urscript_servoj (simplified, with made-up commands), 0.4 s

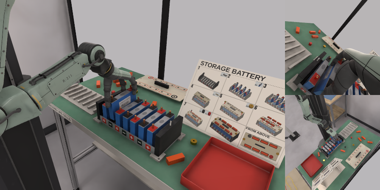R joints -66 -29 135 -1 -66 -1, 195 285 992, 5 2 -100, 40 92 4, 115, tips 20 -11 147, 28 99 152, 4 150 141, -16 120 146. Torso joints 821. Base. Camera 418 -408 1414, -15 86 -49, 98 18 2
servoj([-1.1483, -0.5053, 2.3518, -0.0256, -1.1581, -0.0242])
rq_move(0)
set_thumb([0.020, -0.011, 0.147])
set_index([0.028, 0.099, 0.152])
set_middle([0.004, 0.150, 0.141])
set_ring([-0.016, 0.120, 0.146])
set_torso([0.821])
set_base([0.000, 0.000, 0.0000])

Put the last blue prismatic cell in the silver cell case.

servoj([-1.1466, -0.5143, 2.3468, -0.0225, -1.1304, -0.0254])
rq_move(30)
set_thumb([0.016, 0.005, 0.148])
set_index([0.026, 0.096, 0.152])
set_middle([0.009, 0.112, 0.149])
set_base([0.000, 0.000, -0.0004])
